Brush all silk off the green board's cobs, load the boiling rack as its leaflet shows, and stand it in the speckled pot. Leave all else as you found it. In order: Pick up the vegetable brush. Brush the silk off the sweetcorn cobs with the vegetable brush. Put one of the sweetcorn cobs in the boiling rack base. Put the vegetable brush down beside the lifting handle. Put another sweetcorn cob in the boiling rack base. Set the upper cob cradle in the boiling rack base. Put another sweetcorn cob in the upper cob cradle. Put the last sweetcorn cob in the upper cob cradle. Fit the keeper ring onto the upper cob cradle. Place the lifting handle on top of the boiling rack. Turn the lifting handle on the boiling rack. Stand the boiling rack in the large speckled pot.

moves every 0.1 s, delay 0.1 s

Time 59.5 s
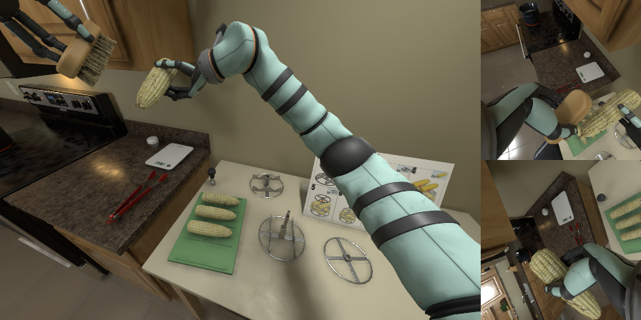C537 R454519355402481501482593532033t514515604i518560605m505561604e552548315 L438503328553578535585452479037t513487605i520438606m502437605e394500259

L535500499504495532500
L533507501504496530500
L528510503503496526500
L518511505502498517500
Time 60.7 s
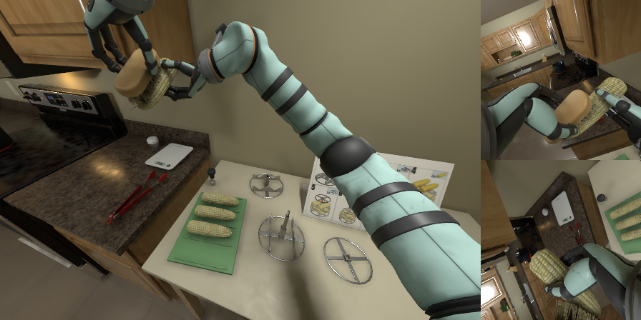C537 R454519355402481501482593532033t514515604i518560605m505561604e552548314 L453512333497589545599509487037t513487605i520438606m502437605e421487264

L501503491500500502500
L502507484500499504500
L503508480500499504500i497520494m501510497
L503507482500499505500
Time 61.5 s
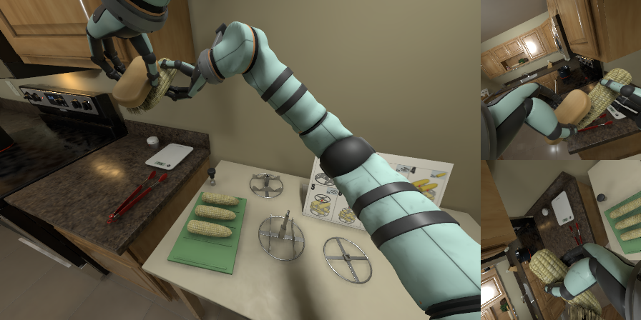C537 R454519355402481501482593532033t514515604i518560605m505561604e552548315 L455514330487589544597520488037t513487605i518437605m502437605e425485262

L503498502501499505500
L502505486501499505500
L502508479500500504500t502470492
L501507481500500504500
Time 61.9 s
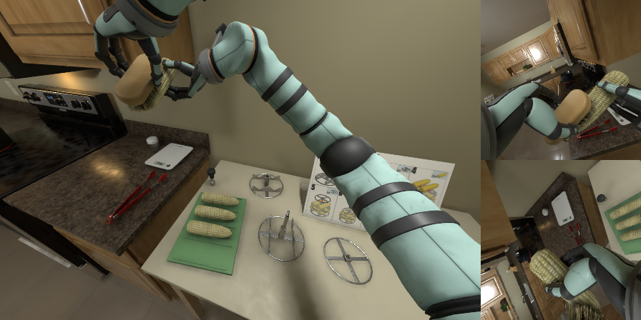C537 R454519355402480501482593532033t514515604i518560605m505561604e552548314 L455514330480587544596527489037t514487605i517437605m502437605e429483261

L502500496500499505500
L504494512499498504500
L505491519500498504500
L504492516500499504500
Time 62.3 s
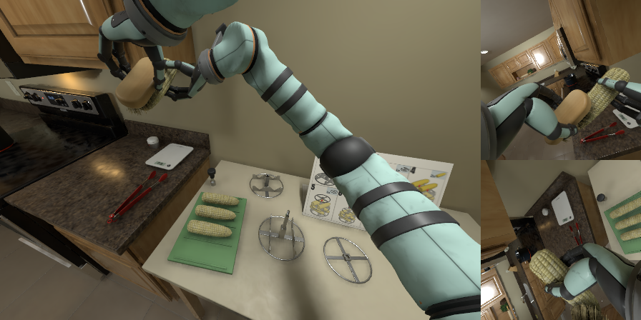C537 R454519355402481501482593532033t514515604i518560605m505561604e552548315 L456515331473586543594534491037t513487605i517438605m502437605e433482262

L501498501500500501500
L498504485501501498500t501470492
L496507478501502497500
L495506480500501496500
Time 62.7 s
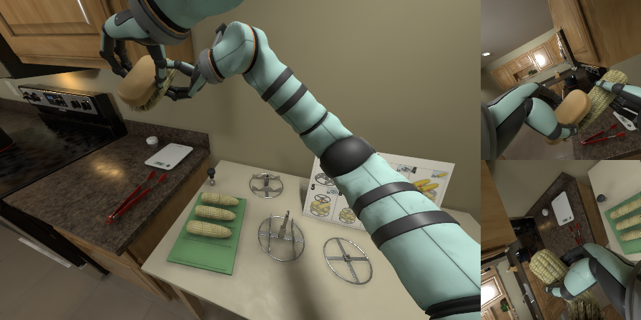C537 R454519354402480501482593532033t513515604i518560605m505561604e552548314 L456515329473586544593534491037t513487605i517438605m502437605e434482261

L497499496500501496500
L499492512500501496500
L500490519500500496500
L500491516500500497500
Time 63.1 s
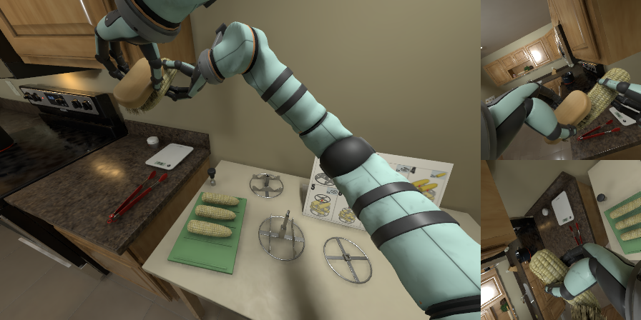C537 R454519355402481501482593532033t514515604i518560605m505561604e552548315 L456515329478587544595529489037t512487605i517438605m502437605e430483261

L499497501500501497500
L497504485501501496500
L496507478501501496500
L497506481500501496500
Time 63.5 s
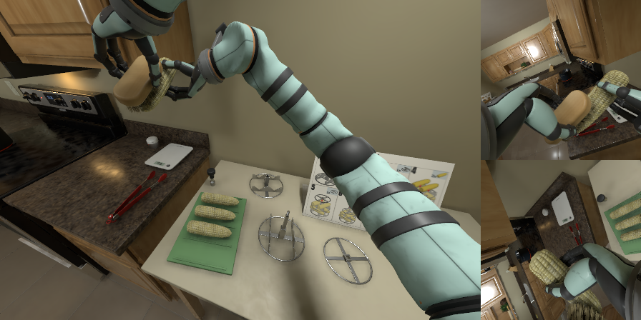C537 R454519354402480501482593532033t513515604i518560605m505561604e552548314 L455515329484588545597523488037t511487605i517438605m502437605e427483261

L498500496500500496500
L499493512500500496500
L500490519499500496500
L500491516500500496500
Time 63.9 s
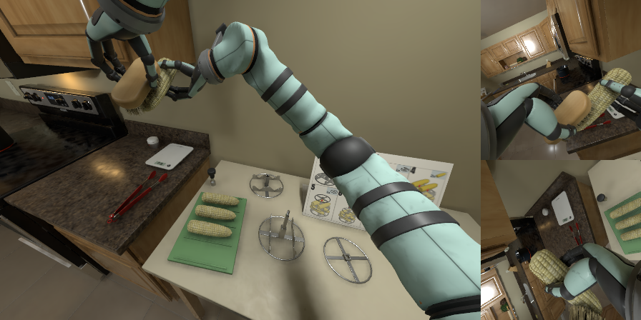C537 R454519355402481501482593532033t513515604i518560605m505561604e552548315 L454515331490589545598517488037t511487605i517438605m502437605e424484262

L499497501501501496500
L497504485501501496500
L496507478500500496500
L497507481500500496500
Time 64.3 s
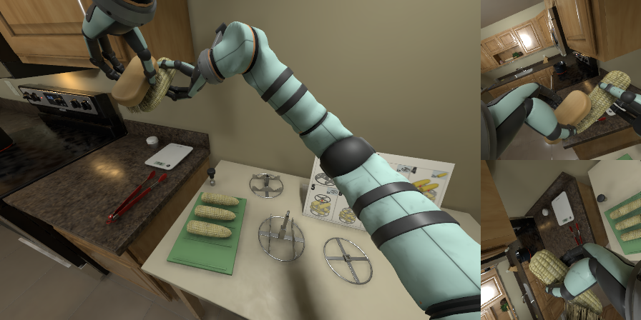C537 R454519354402480501482593532033t513515604i518560605m505561604e552548314 L453515329496589545599511487037t511487605i517438605m502437605e421485261

L499500497500501496500
L499493512499501497500
L500490518499500497500t504470492i500520494
L500490517500500496500
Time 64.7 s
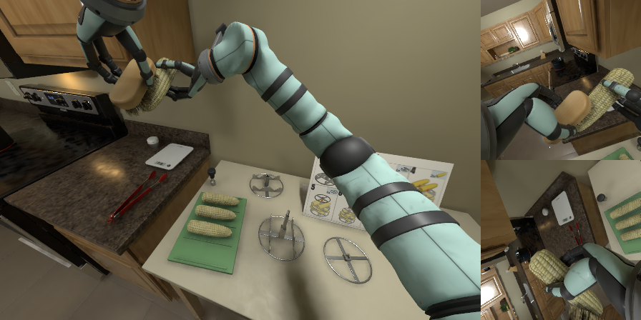C537 R454519355402481501482593532033t513515604i518560605m505561604e552548315 L453515330502590544599505486037t511487605i517438605m502437605e418487262

L500493509
hold
hold
hold
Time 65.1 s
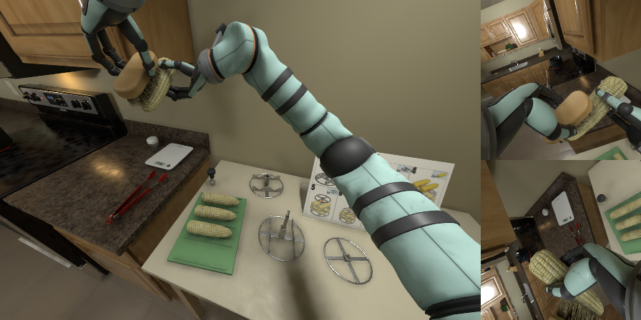C537 R454519355402481501482593532033t513515604i518560605m505561604e552548314 L452513334504590544599502486037t512487605i519438605m503437605e419487263

L504491490500498501500
Rt508541483m499485495 L507482482499497503500
L511475477499497506500
L513471475500497509500
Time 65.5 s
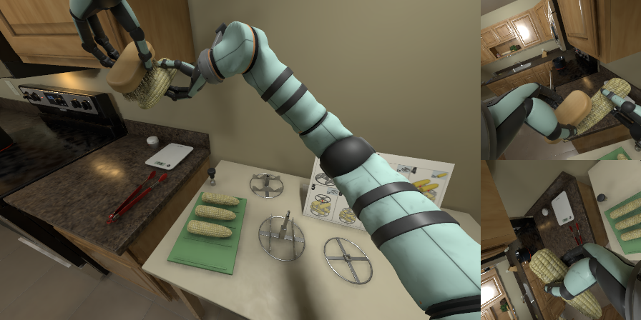C537 R454519355402481501482593532033t516515604i518560605m504561604e552548314 L454508329500590543599505489037t512487605i519438605m503437605e422484260

L513471479500497510500
Rt502541483 L512476485500498508500
L507486492500499505500
L501495497t504469491m501510497
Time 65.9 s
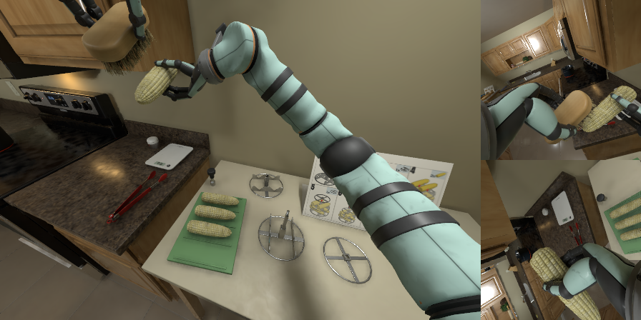C537 R454519355402480501482593532032t518515604i518560605m503560604e551548315 L458497322488589543598517492037t512487605i519438605m503437605e434478251

Rt501541483
hold
hold
hold
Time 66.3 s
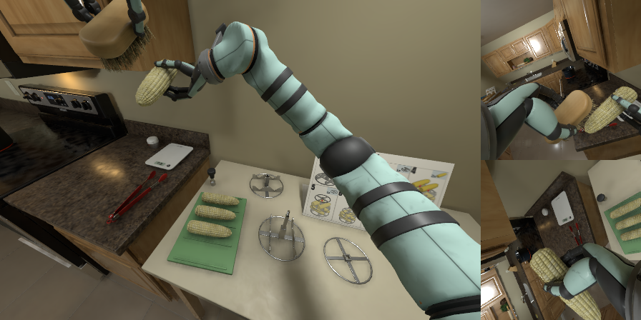C537 R454519355402481501482593532032t516515604i518560605m503560604e552548314 L458497321487589543598518492037t512487605i519438605m503437605e435478250

R502510493503497494500 L490498498499501491500
R503525489507494488500t501541483 L478497499499502481500
R502535485510492483500 L468499500499503474500
R502542482511490480500 L462501500498504469500
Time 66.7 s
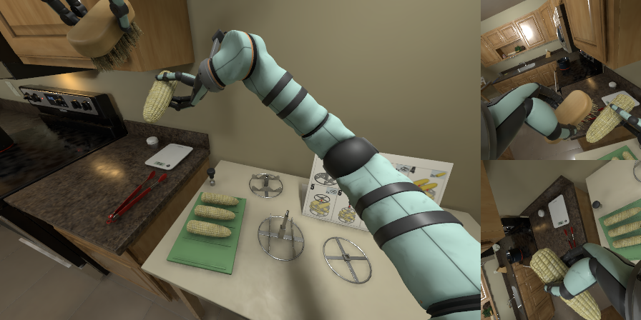C537 R455528352400493495491592538032t515515604i518560605m503561604e553548315 L452497322505591542599499490037t512487605i519438605m503437605e426479251

R503545480511489478500 L461506501497505467500
R504545479512489478500 L463511502497505469500e443536508
R504544480512490478500 L468511502495503476500
R504543480512490478500 L473508501493500486500
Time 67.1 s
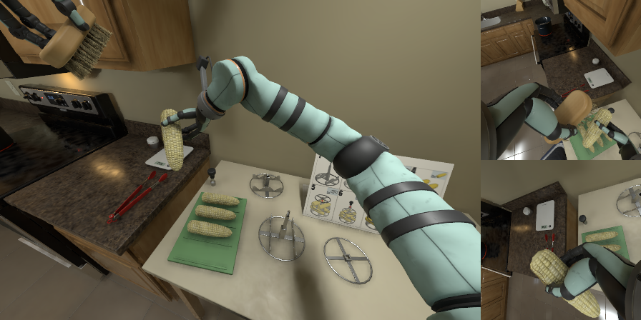C537 R457550343406527481513583555032t512516604i518560605m503561605e559548315 L438501323549579536587453485037t512487605i519438605m503437605e401492253

R506543481512489479500e495496500 L480502498489495501500
R506543483511489479500e492497500 L486497495486492514500t505469491i498520493
R505545482512489478500e487494499 L492494494487491519500
R503546481512489478500 L494493494490492518500
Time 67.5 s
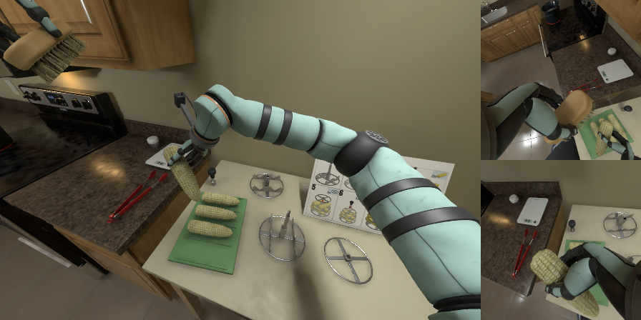C537 R459571335424560475527564572032t512516604i518560605m503561605e558545315 L428502322543587526590456500037t513487605i518438605m503437605e401491252

R501546480512490479500 L495495495494495511500
R500546480512490478500 L497498497
R499545480512490478500
R500544479512490479500 Lt501469491i500520494m501508498
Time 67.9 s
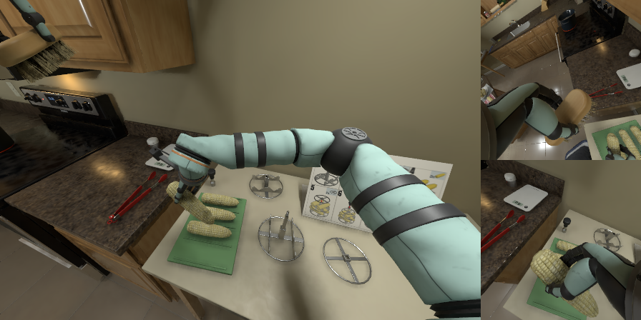C537 R460594328452585479531539587032t512516604i518560605m503561605e549543314 L425502321530593521594468509037t515488605i517438605m503438605e409486252

R502544478512490479500
R503545478512490479500e460506490
R503542480511491481500
R502538483509492483500
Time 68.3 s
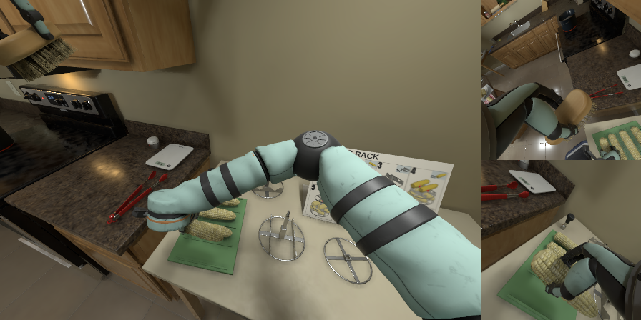C537 R461615319485598491525513596032t512516604i518560605m503561605e533543310 L426502321530593521594468509037t514487605i518438605m504437605e410485251

R501531488506494488500
R501527492503497494500
R502524496502499498500 L502498499
R502522498
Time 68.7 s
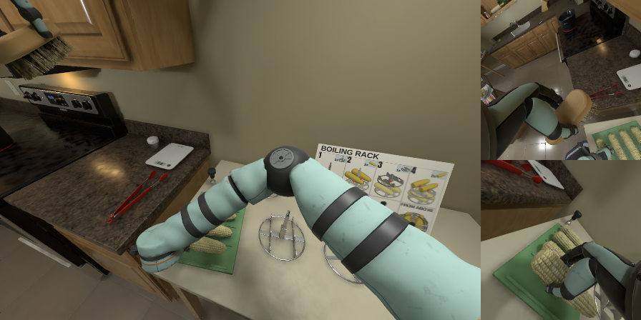C537 R462629315500600498519501598032t512516604i518560605m503561605e521548306 L426502321530593521594468509037t514487605i518438605m504437605e411485251

R501520498500500500500
R501517499
R501509499
Lt501469491m501509498
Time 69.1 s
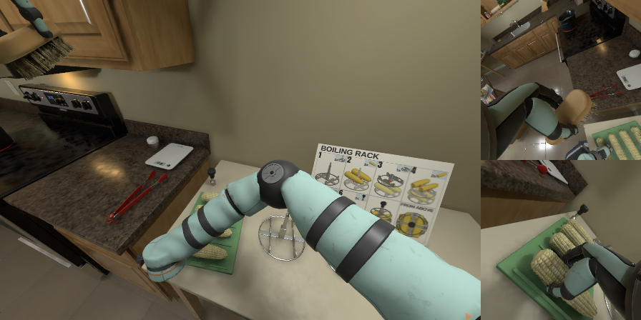C537 R462638314501600499519501598032t512516604i518560605m503561605e519555304 L426502321529593521594468509037t514487605i518438605m504437605e410485251

Rt506540483
R501498499
hold
hold
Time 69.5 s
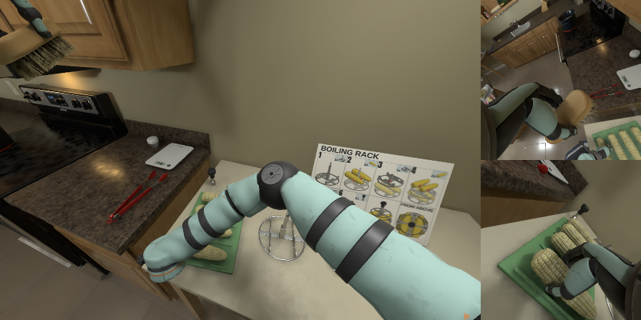C537 R462639315501600499519501598032t514515604i518560605m503561605e519556304 L426502321529593521594468509037t512487605i518438605m504437605e411485251

L502498499
R501498500 L503498499
hold
hold
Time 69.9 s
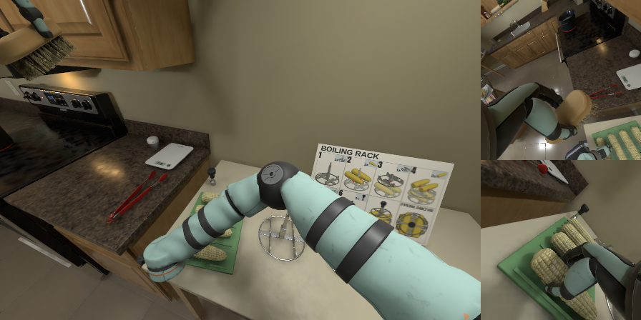C537 R462639315501600499519501598032t514515604i518560605m503561605e519556304 L426502321529593521594468509037t512487605i518438605m504437606e411485252

hold
R501499499t501522495i499485496m500492498
Rt501500500i500499500m500499500e502504501
Rt500499500i500501500m500501500
Rt500499500i500502500m500502500
